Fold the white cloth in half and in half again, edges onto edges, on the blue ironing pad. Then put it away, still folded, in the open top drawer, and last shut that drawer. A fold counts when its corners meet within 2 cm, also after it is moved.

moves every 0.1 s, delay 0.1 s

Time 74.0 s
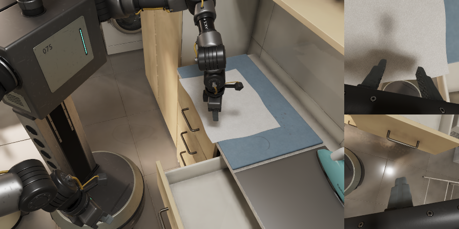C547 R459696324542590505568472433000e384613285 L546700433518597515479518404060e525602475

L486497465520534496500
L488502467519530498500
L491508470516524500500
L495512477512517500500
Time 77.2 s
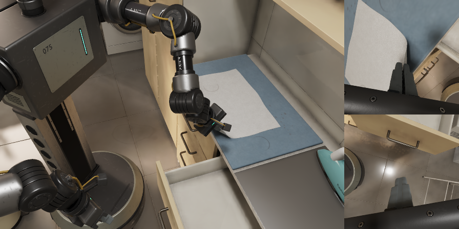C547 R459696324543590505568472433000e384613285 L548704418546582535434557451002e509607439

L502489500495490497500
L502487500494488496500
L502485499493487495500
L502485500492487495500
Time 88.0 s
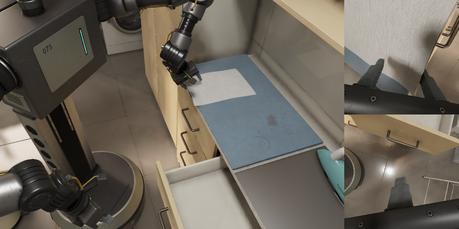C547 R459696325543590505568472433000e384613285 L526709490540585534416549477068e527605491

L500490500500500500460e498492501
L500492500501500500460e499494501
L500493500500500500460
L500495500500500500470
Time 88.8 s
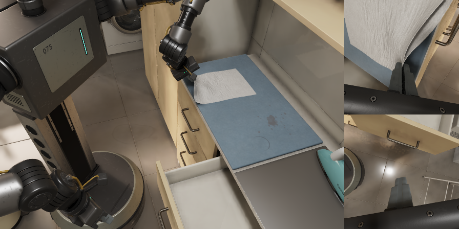C547 R459696325543590505568472433000e384613285 L526703490540585535416549477002e526599493

L489506485495489498500
L486508479494486497500
L487508475493484497500
L489505474492483497500
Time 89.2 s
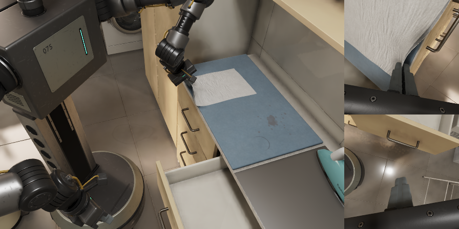C547 R459696325543590505568472433000e384613285 L522706484538586535422550461002e526601486

L491503474491482497500
L493501473491482498500
L496501470491482499500e497495489
L499500466491481500500e497494490
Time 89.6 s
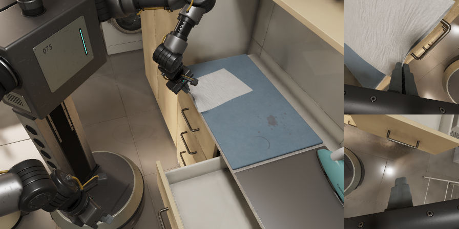C547 R459696325543590505568472433000e384613285 L519707474533588534435547441002e525602478

L502500463491481500500
L504499463492481501500
L506500465493482502500
L509500469494483502500
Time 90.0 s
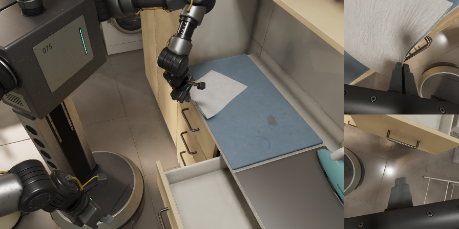C547 R459696324543590505568472433000e384612285 L520707458523592531456538419002e524600475

L509500474496486501500
L508500479497488501500
L506500486498492501500
L503500493
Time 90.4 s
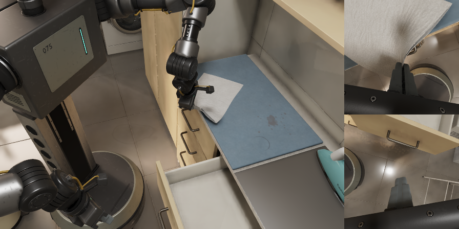C547 R459696324543590505568472433000e384612285 L523707449516594530471533410002e524601472

hold
hold
hold
hold
L504500494498496500500
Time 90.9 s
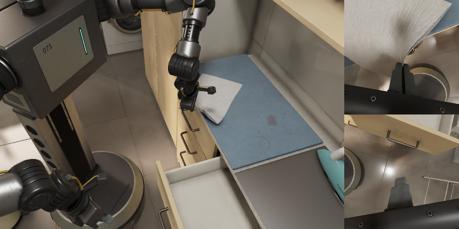C547 R459696325543590505568472433000e384612285 L523707447515594529473532409002e524602471

L508500487496492500500
L512500480494487500500
L515500477493485500500
L518500475491484500500
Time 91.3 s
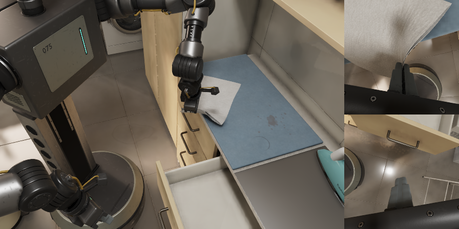C547 R459696325543590505568472433000e384612285 L526707443512596526481528406002e524602471

L521500474489484500500
L522500476488484499500e502503507
L523500478488484499500
L524499479488484500500
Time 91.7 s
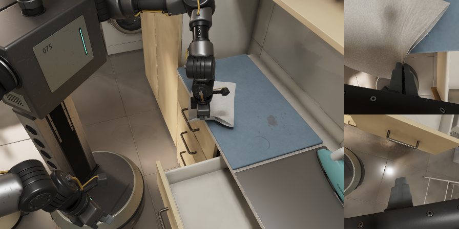C547 R459696324543590505568472433000e384613285 L534707433507599515503515401002e525604473

L525499479488484500500
L527500477487484500500
L528500474487485500500
L528500468487490501500
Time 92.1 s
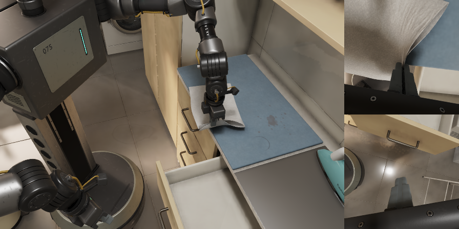C547 R459696325543590505568472433000e384613285 L544707424505600500525499403002e526608476

L528500461488494500500
L524500458491498500500
L519499460495499499500
L513499467498500499500
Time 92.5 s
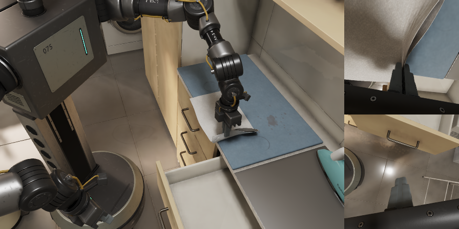C547 R459696325543590505568472433000e384613285 L555707410505599485535485408002e525613470

L508500475
L504500486499500500500
hold
hold
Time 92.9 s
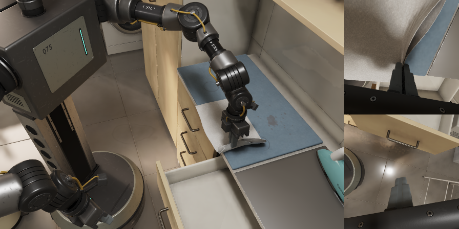C547 R459696324543590505568472433000e384613285 L559707400505599484535483408002e521616459

hold
hold
hold
hold
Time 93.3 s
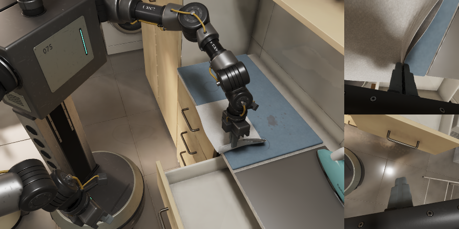C547 R459696325543590505569472433000e384613285 L559707399505598483535482408002e521616459

hold
hold
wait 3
L503500495501500500500
L504500489
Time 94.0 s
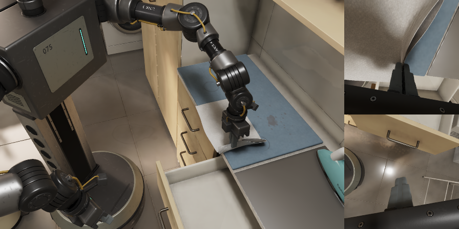C547 R459696324543590505568472433000e384613285 L559707399505598483535482408002e521616459

L505500486502500500500
L504500487
L502499492501500499500
hold
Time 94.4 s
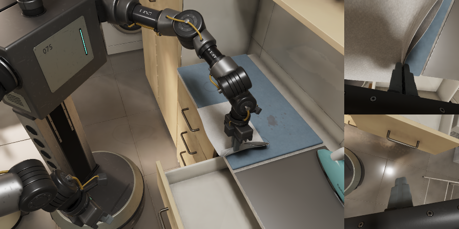C547 R459696324543590505568472433000e384613285 L561707395505599485535485408002e517619450

hold
hold
hold
hold
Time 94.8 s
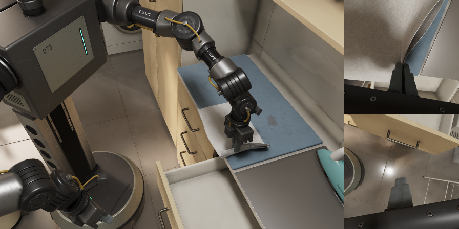C547 R459696325543590505568472433000e384613285 L561707394505599486535485408002e516619449

L499491504501502500500
L498481510502504501500
L496471517502505501500
L494467523503504502500
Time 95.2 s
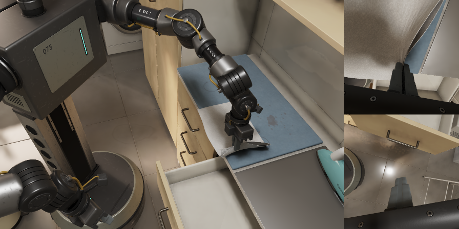C547 R459696324543590505568472433000e384613285 L560703396505599487532486406002e517616450

L492466529503503502500e510464531
L490469534
L489475539
L488482542
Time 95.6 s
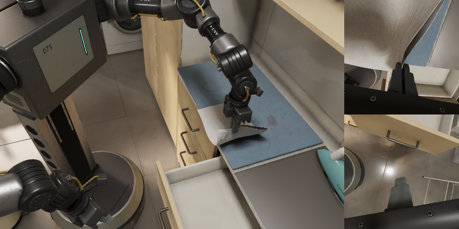C547 R459696324543590505568472433000e384613285 L557691406503599490529489405002e521603463

L488493544499500500500
L488504544497500500500
L489515541495500499500
L490524538495500499500
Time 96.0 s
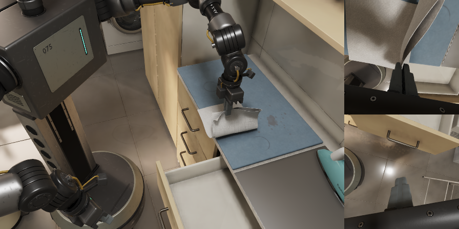C547 R459696324543590505569472433000e384613285 L553687423503599488529488405002e525598485

L490530535495500499500
L491532531495500499500
L493529526496500499500
L494525521497500499500
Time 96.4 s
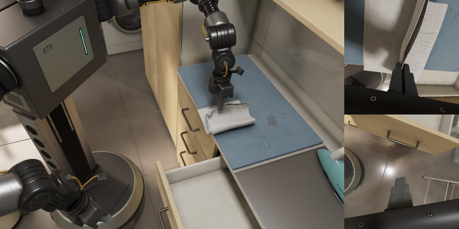C547 R459696325543590505569472433000e384613285 L549698437505598481528480406002e527605504

L496519515e499510515
L497513511499500500500
L498507505
hold
